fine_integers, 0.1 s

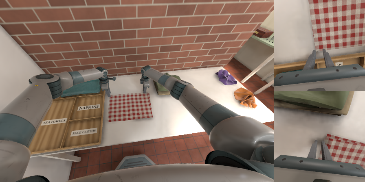R 743 -153 816, 0 0 -100, -100 -3 0, 18. L 720 186 845, -2 0 -100, -100 -2 2, 31. Base. Head -7 51. Camera 133 -7 1581, 63 -7 -78, -11 -99 0
74271,-15303,81556,-22489,21900,-25,1835,71997,18564,84520,22343,-21880,-128,3127,0,0,0,-1137,8838

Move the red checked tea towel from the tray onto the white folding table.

73604,-15708,83298,-22482,21887,-17,2858,72874,17616,83640,22381,-21913,-30,3127,0,-2,-1,-1137,8838
